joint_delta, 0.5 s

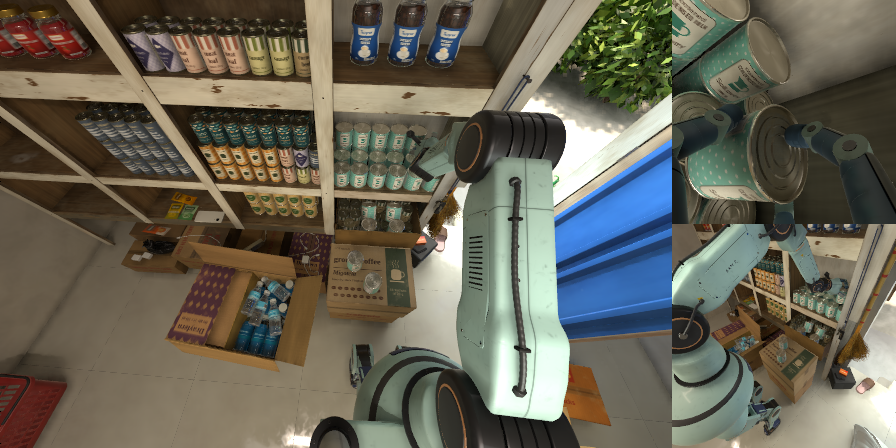R joints 3 51 86 30 -35 40, 768 -116 511, 87 -34 -36, -13 -86 49, 54, tips 0 -45 146, 8 5 145, -43 25 146. Torso joints 288. Base. Camera 41 213 1079, 52 2 -85, 4 -100 0

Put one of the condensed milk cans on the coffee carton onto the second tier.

R519537417503547479486t499528492i487492492m533475487 B500500500
